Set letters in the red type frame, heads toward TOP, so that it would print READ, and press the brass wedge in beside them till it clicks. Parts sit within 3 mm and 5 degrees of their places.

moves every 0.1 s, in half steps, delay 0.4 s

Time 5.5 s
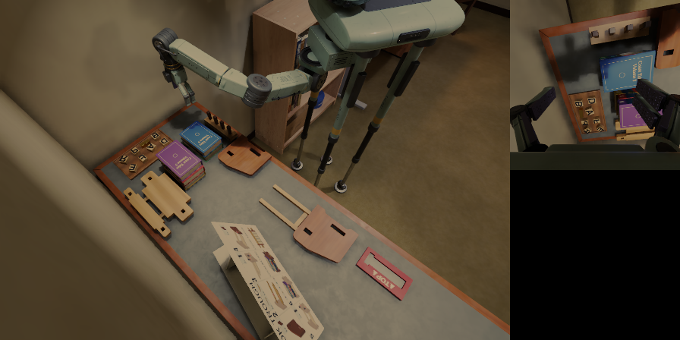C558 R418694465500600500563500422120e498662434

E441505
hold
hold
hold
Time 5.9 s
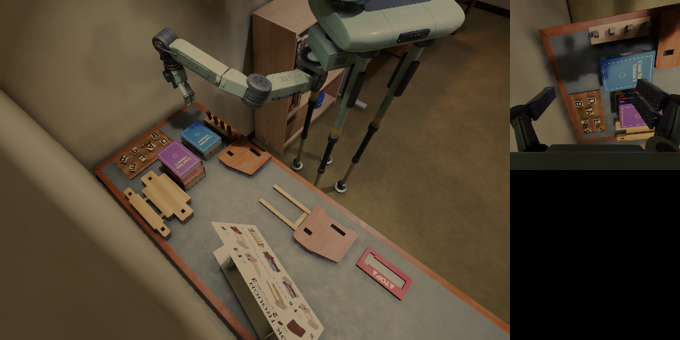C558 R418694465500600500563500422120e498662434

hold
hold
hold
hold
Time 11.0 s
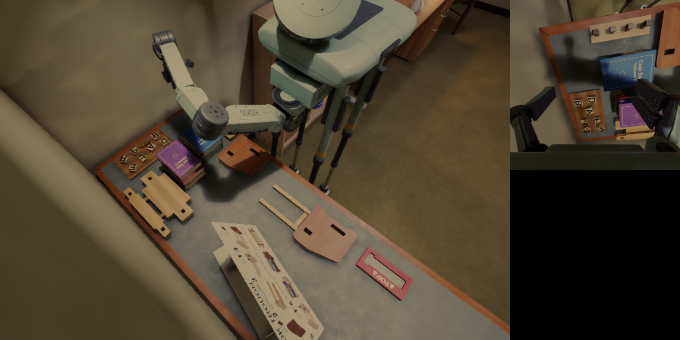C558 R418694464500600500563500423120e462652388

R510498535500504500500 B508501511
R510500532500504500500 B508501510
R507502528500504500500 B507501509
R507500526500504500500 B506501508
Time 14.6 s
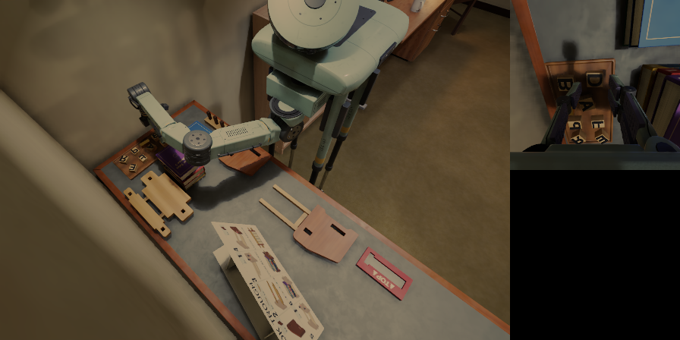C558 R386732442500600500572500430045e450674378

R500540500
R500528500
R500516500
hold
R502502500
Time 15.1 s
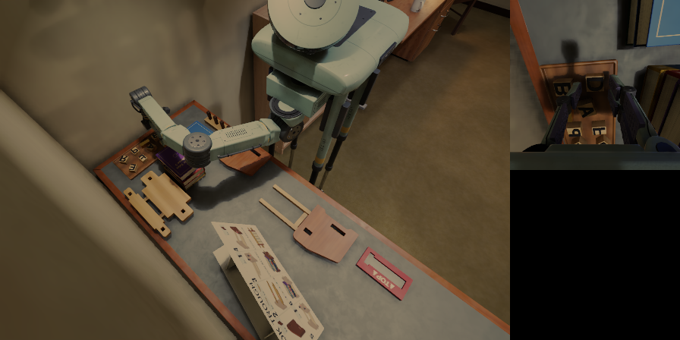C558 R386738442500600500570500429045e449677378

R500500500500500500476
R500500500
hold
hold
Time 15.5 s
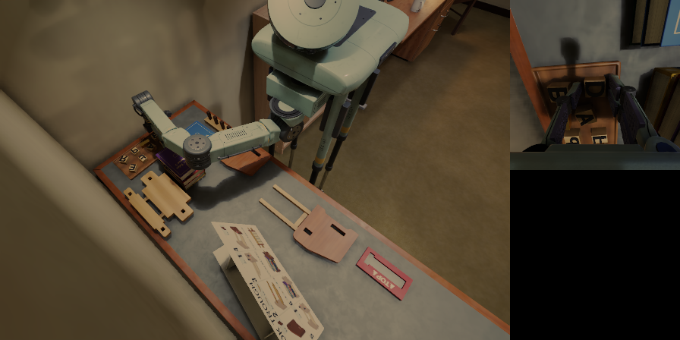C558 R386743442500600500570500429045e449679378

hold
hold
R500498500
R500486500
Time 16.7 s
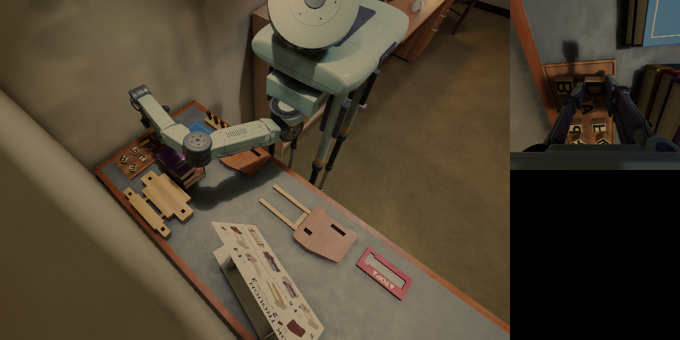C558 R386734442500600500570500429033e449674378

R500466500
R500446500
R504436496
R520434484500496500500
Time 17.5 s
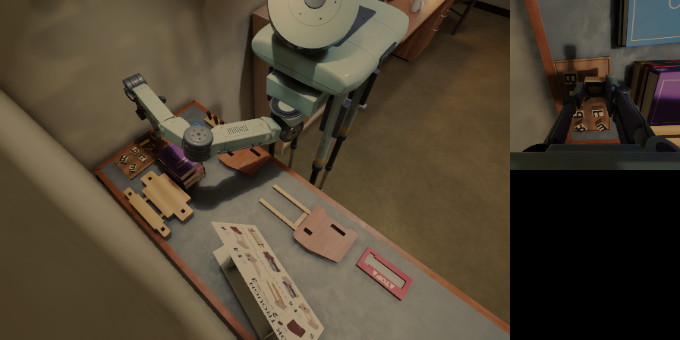C558 R386720442500600500570500429033e450669379

R603492407500476498500
R603500407500478498500
R605500409500478496500
R607500409500476496500
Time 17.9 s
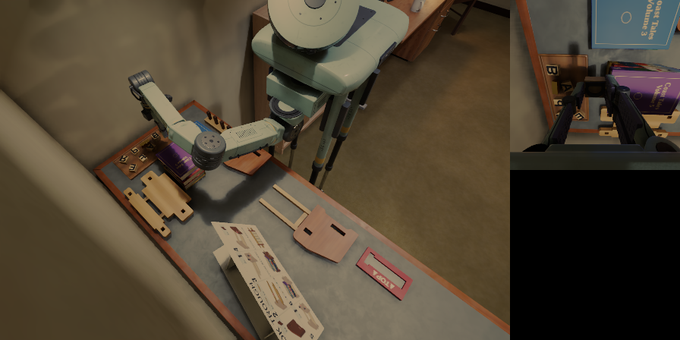C558 R401710429499600500578501437033e462662367

R603502411500478496500
R607502409500478498500
R609500409500478498500
R609500411500476498500
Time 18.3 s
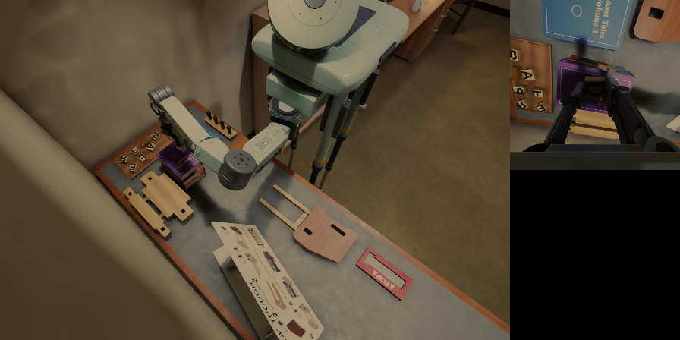C558 R423709409499600500587501451033e485661348

R607502415500476496500
R607502415500478498500e654514502
R609500417500478498500e662498524
R613500415500476498500e663504538
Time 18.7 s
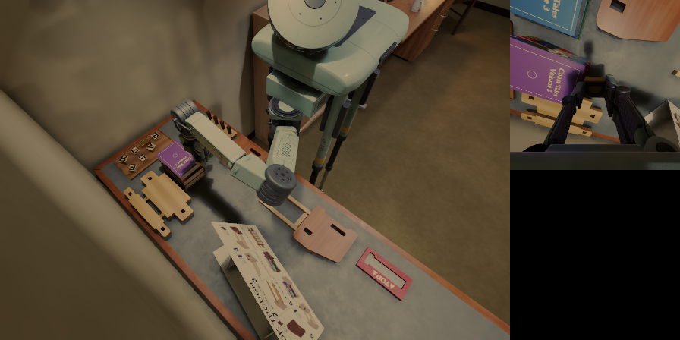C558 R445709390499600500594501466033e513663337

R613500417500478498500e659500556
R611500421500478498500e645504566
R613500425500478498500e631494582
R613502425500478498500e621498588
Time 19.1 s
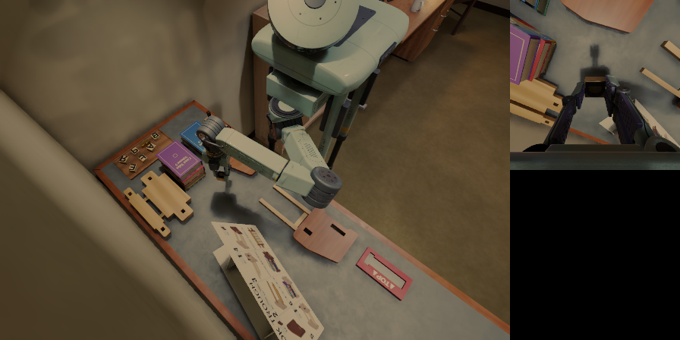C558 R468710373499600500598501482033e545667337

R617500422500478498500e609488601
R619500424500476498500e591500595
R619500426498476498500e577494597
R615500431498478498500e559492587
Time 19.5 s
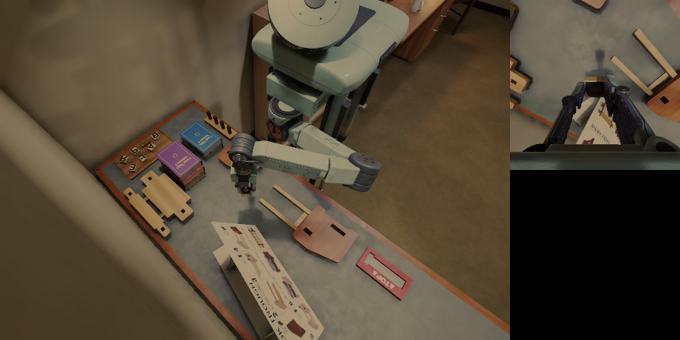C558 R491710356499600500600501498033e577668351

R619500430498478498500e549502577
R621504432500478500500e539504568
R619508434500478500500e529488566
R621514434498476498500e521490554
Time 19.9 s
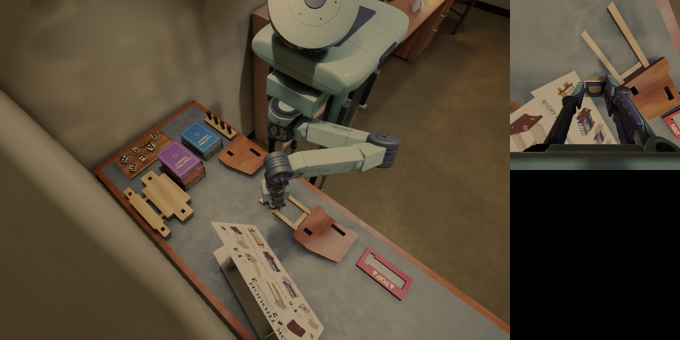C558 R516710341500600500599500515033e597667371

R623520434498476498500
R625528434498478498500
R625532436498478498500
R625534438498478498500
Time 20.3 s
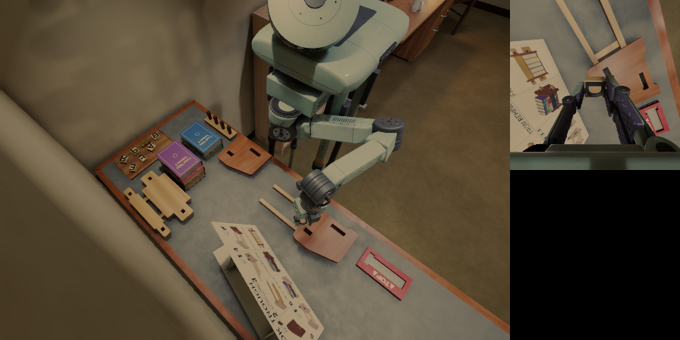C558 R541711327499600501595501531033e606667387

R627534438500476498500
R625536438500478498500
R621534440498478498500
R625536440498478498500
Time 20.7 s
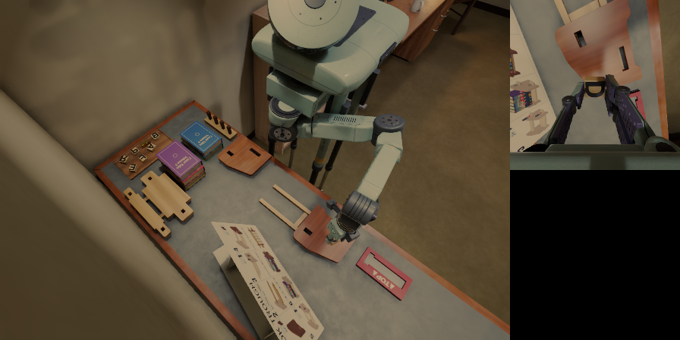C558 R568716314499600500589500546033e609671393

R625534440498476498500
R621534440498478498500
R609530447498480496500
R589524457498484496500
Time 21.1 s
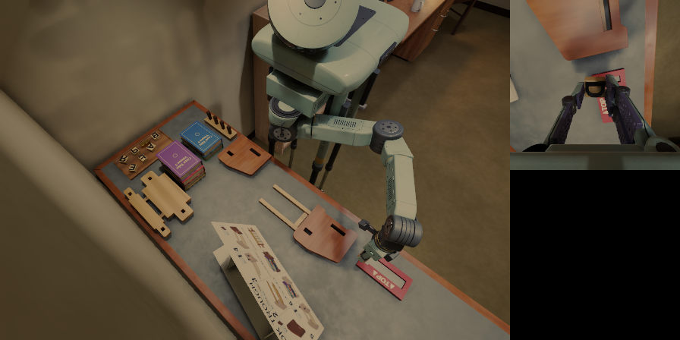C558 R594723302499600501580501560033e609675391

R566518467498488496500
R536518480
R514520490500498498500
R502522494
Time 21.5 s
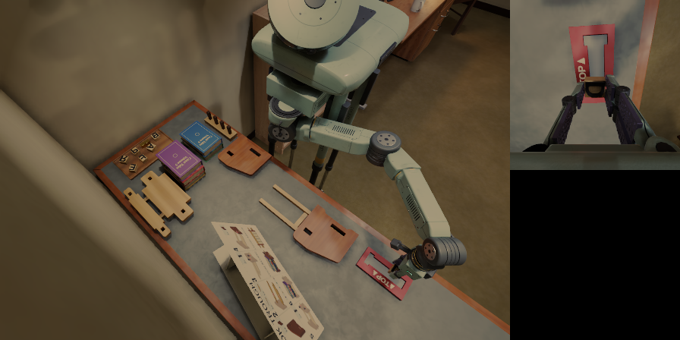C558 R618729291499600501570500571033e606679381

R498520496
R498514498
R500506500
hold
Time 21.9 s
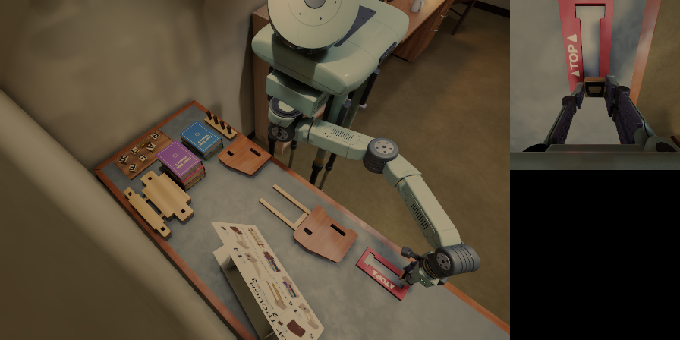C558 R625733288500600500567500574033e603681375

hold
hold
R496504494
R492508490
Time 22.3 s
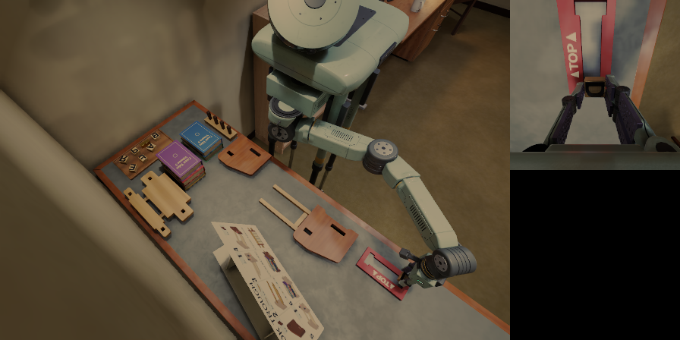C558 R625735288500600500567500574033e603682375

R492512492
R498512498
R500514500
R500516500
R500518500500498500500
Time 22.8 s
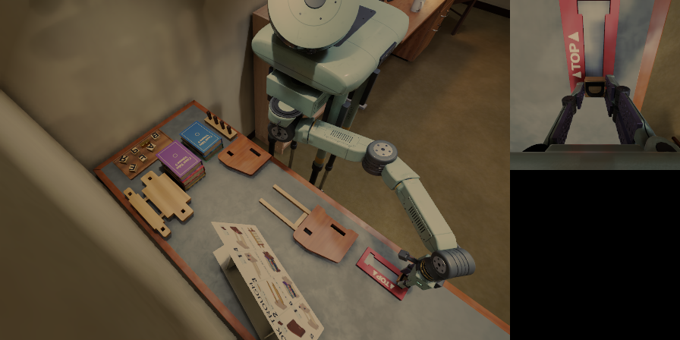C558 R624736287500600500567500574033e603683374

R500516500
R500514500
R502512498
R502510498
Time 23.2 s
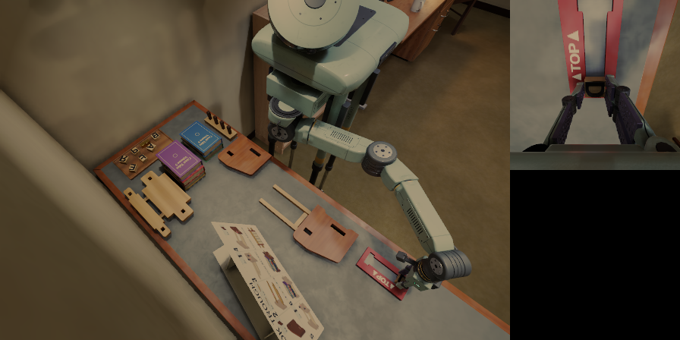C558 R624739286500600500567500574033e603684374

R502506498
hold
hold
R500502498500500500514
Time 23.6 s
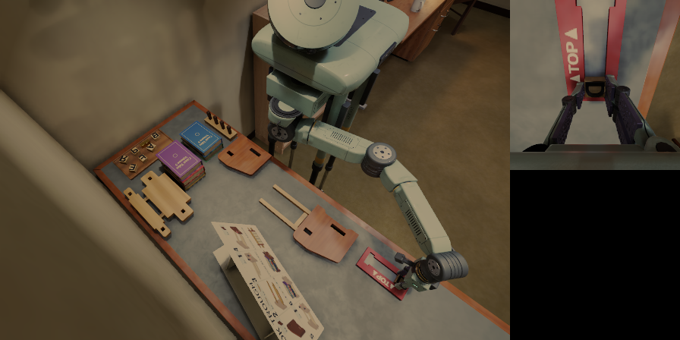C558 R625742286500600500566500575033e603686374

R500502498500500500510
hold
hold
hold
hold
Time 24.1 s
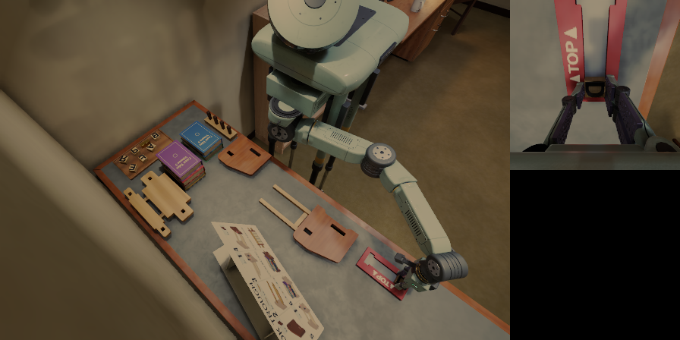C558 R625743286500600500567500575033e603686374

R500492500
R500476500
R496458502
R488446506500502500500
R468448518500506500500
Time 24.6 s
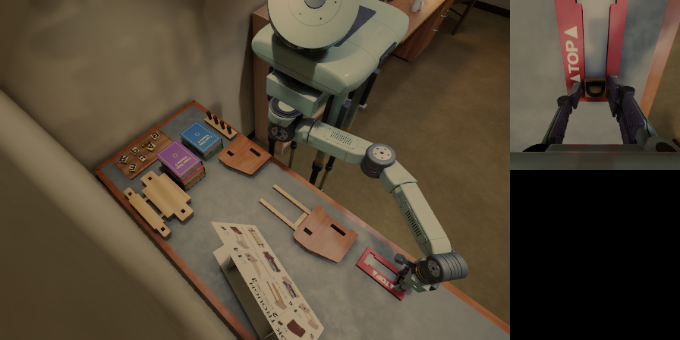C558 R625743286500600500567500575043e603686373

R438464533500510500500
R409478547500512500500
R389486555500516500500
R377484562502518502500
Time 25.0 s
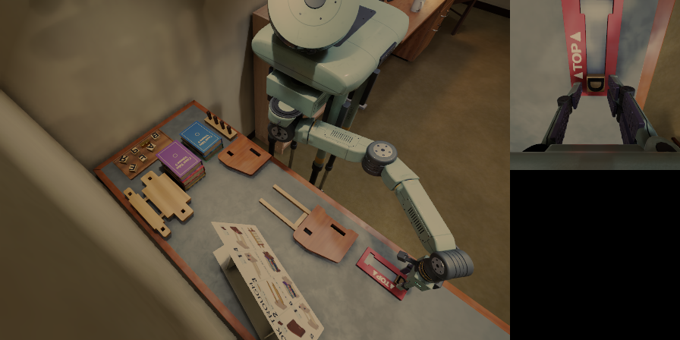C558 R623735286500600500567500574043e603682374

R375480564502518502500
R375478564502518502500
R377476564502516504500
R375474564502518504500
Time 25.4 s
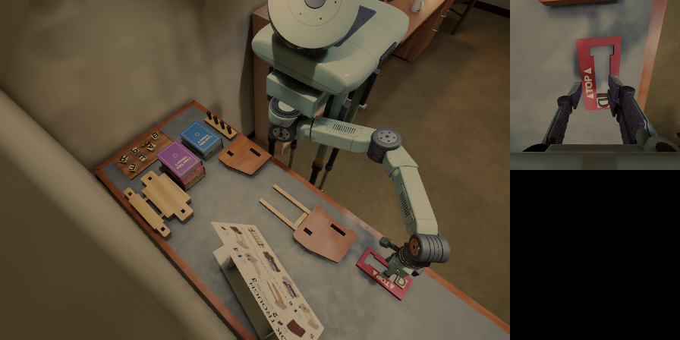C558 R609730294501600499572500569043e608679386

R377474564502518502500
R377476564502518502500
R373474566502518502500
R373474566502518502500
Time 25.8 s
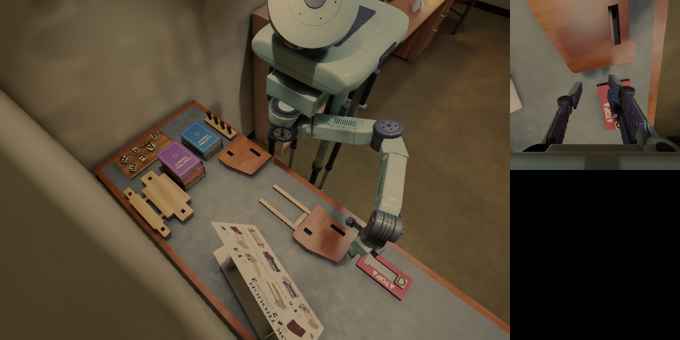C558 R580725309501600499581500558043e610675393

R375474566502518502500
R377478566502518502500e473466460
R375480568502518502500
R375484568502518502500
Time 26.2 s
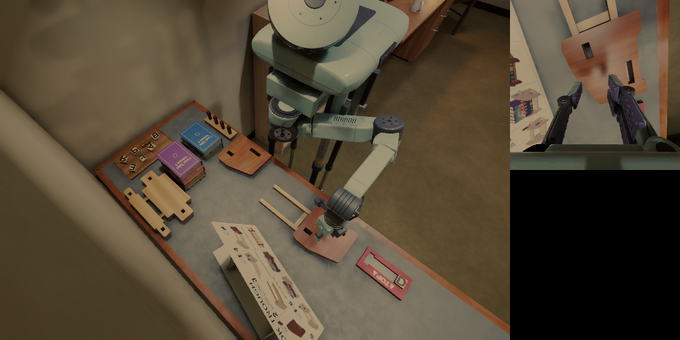C558 R554719322501600499588500547043e609671392

R377490568502518502500
R377494568502518502500
R375498570502518504500e427494407
R379500568502516504500e415504401
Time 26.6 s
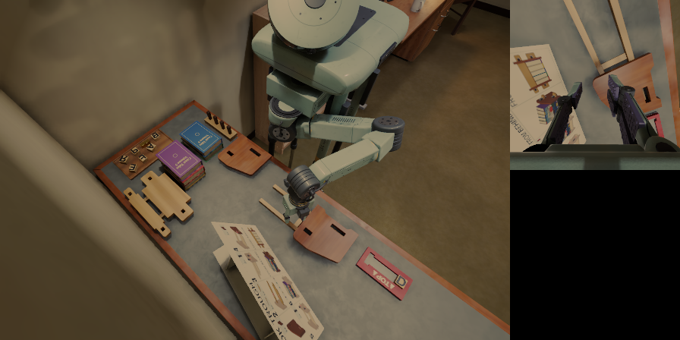C558 R528714336501600499594499535043e603664384

R377500570500518502500e395508395
R377500572500518502500e377502404
R375500574502518502500e361508408
R377500572502518502500e351504424
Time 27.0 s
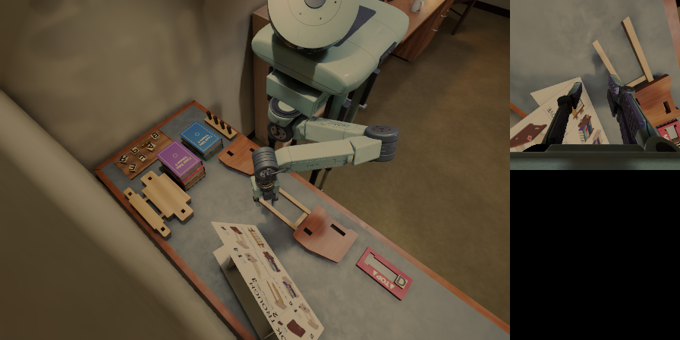C558 R503713350501600500597499523043e591658368

R379500572500518502500e343512436
R381500574500518502500e343502458
R379500576502518504500e338508474
R379500576502518502500e338514488
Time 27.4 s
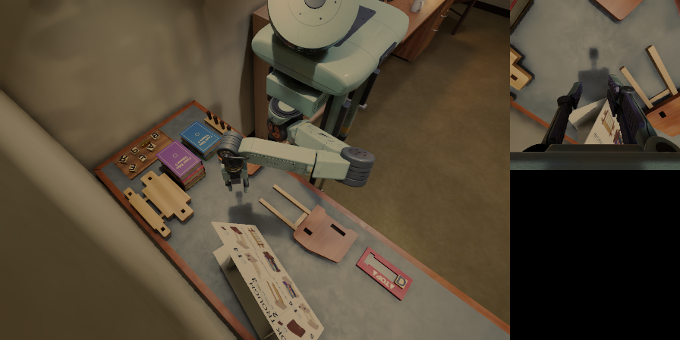C558 R477713365501600500599499511043e565659348

R379500576500518502500e342508506
R379500576500518502500
R383500576500516504500
R379500578500518504500
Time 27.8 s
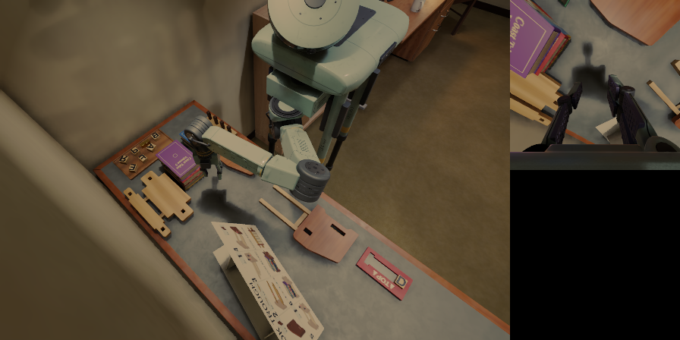C558 R453713380501600500600499497043e532659338

R381500576500518502500
R383500576500518502500
R383500576500518504500
R379500578502518504500
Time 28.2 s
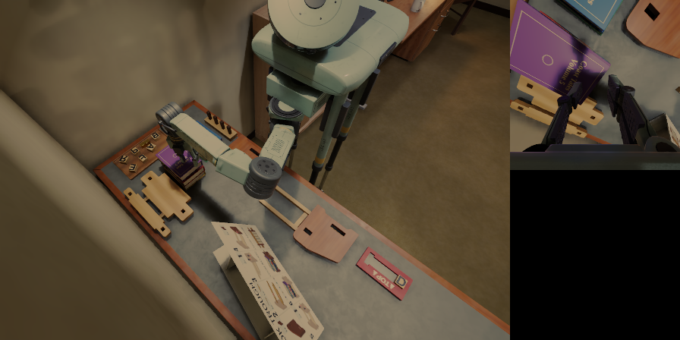C558 R428713396501600500599499485043e499659342

R381504578500518502500
R385516573500516502500
R397534567500514504500
R417548553500512504500
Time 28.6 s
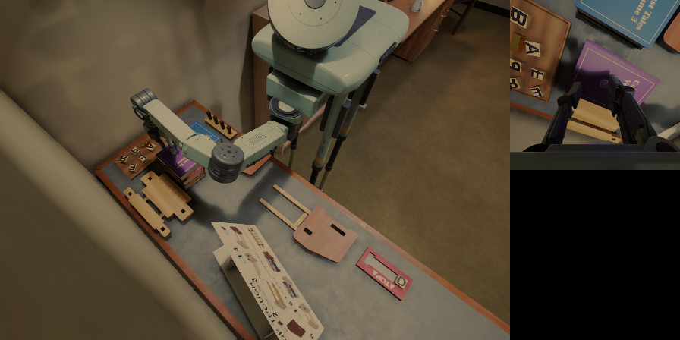C558 R403713412501600500596499472043e473660356

R438560539500510504500
R464562520
R484560506
R494550500
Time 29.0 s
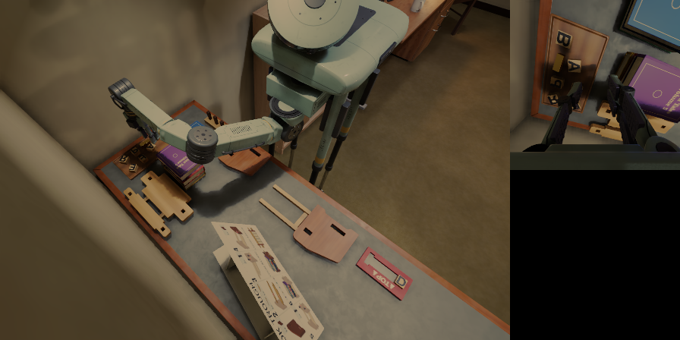C558 R380716427502600500592499461043e453665376

R498534498
R500518498
R500508498
R498504500
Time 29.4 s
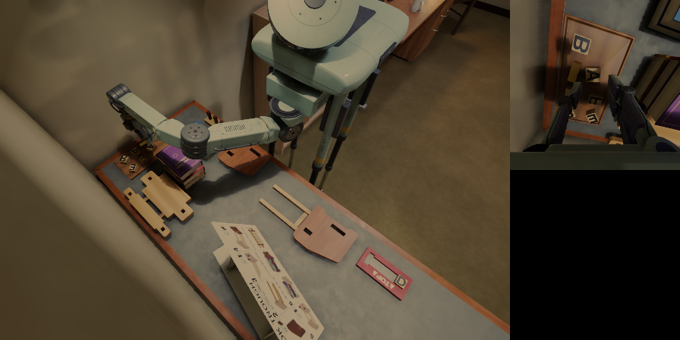C558 R372728433501600500590499457043e447672383

hold
R500500500
hold
hold
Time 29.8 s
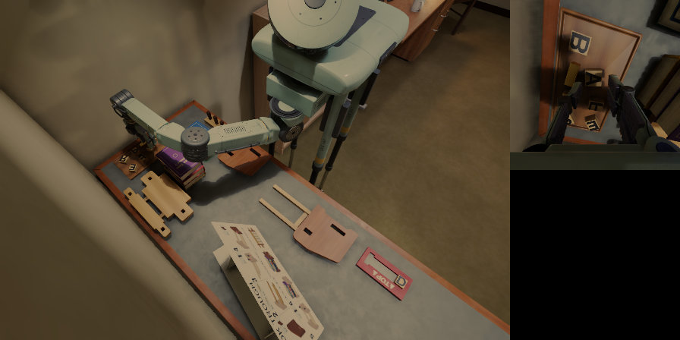C558 R372733433500600500590500457043e447674383

R498512500
R498528500
R498538500
R500538500
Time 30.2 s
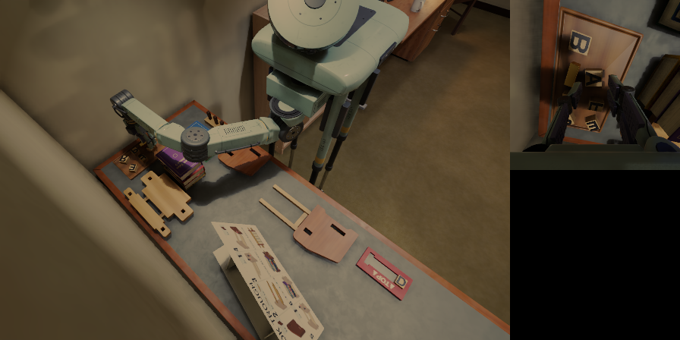C558 R372734433500600500590500457043e447675382

R500528500
R500516500
R500506500
hold
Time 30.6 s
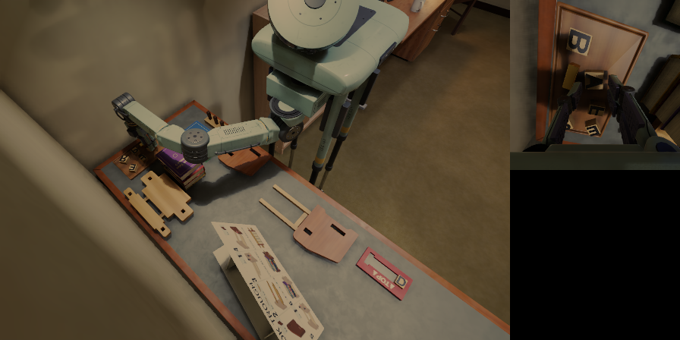C558 R371738433500600500590500457043e447677382

hold
R500500500500498500479
hold
R500500500500500500500
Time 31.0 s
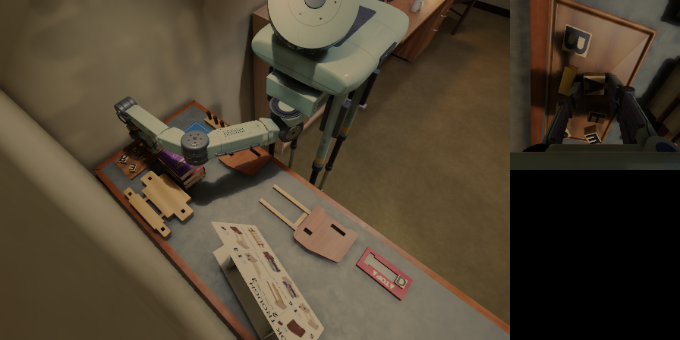C558 R371742433500600500590500457043e446679382

hold
hold
hold
R500492500
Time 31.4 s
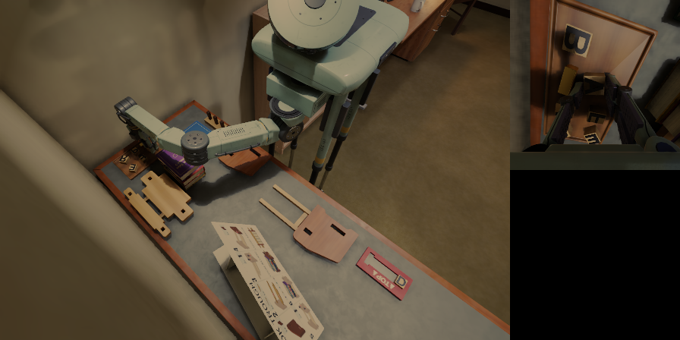C558 R371742433500600500591500458034e446679382

R500478500
R500460500
R500446500
R500454500
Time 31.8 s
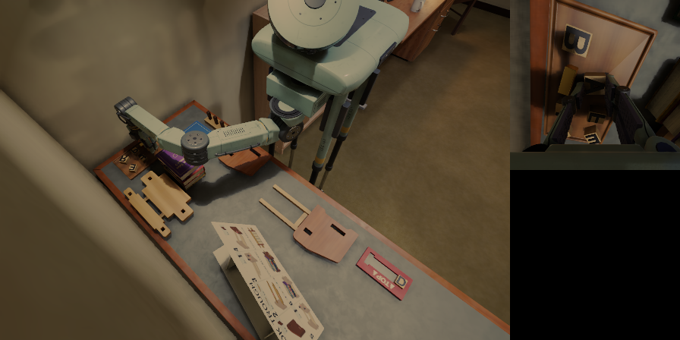C558 R371742433500600500591500458033e446679382

R500476500
R500494500
hold
hold
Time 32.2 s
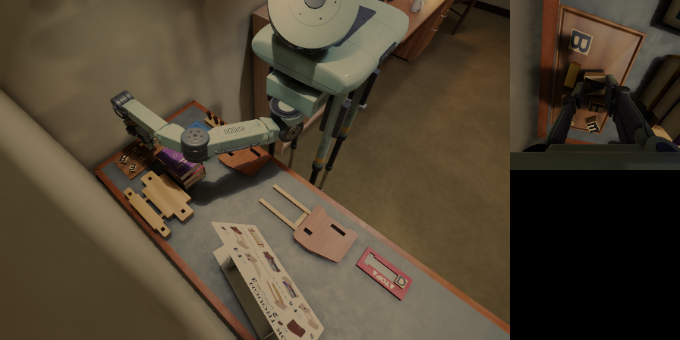C558 R371733433500600500591500458033e447675382

R500482500
R500460498
R508436496500496500500
R520424488500490500500
R546422469500476500500
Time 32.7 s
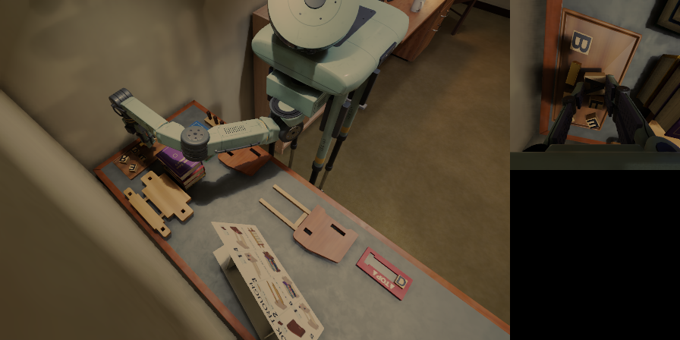C558 R371732433500600500591500458033e447674383

R573432449500460498500
R595456433500448498500
R609478427500442498500
R617494423500438496500e597486405
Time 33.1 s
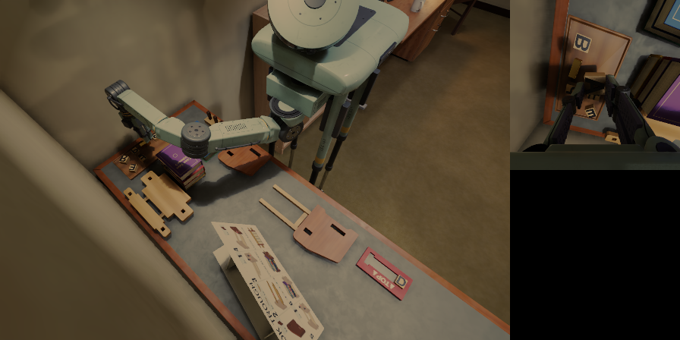C558 R373720432499600500592501461033e449668382

R617498423502436496500e601500409
R615500423502436498500e611496419
R617502422500438498500e619494428
R619502422500438496500e617516434
